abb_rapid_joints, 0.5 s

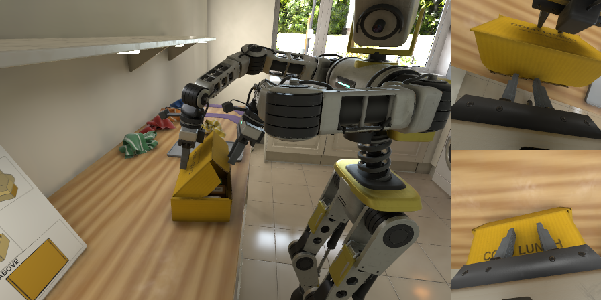R joints 100 4 -116 64 -79 66 58, 557 -9 119, 18 0 -98, 0 -100 0, 44. L joints 92 22 -96 118 64 -87 97, 411 29 154, 42 0 -91, -1 -100 -1, 30. Torso joints 452. Base. Camera 448 740 487, -2 -92 -40, -100 1 2
T_ROB_R: MoveAbsJ [99.5,3.8,-116.2,64.1,-78.6,66.2,58.1], vmax, fine, tool0;
T_ROB_R: g_MoveTo 44.0;
T_ROB_L: MoveAbsJ [91.6,22.2,-96.1,117.9,64.2,-87.3,96.7], vmax, fine, tool0;
T_ROB_L: g_MoveTo 30.1;
Set_torso [452.5];
Set_base [0.0,0.0,0.0];

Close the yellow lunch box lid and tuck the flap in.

T_ROB_R: MoveAbsJ [99.4,4.3,-116.6,65.7,-79.0,65.6,59.2], vmax, fine, tool0;
T_ROB_L: MoveAbsJ [88.9,22.0,-98.2,116.4,60.5,-85.3,96.6], vmax, fine, tool0;
T_ROB_L: g_MoveTo 29.9;
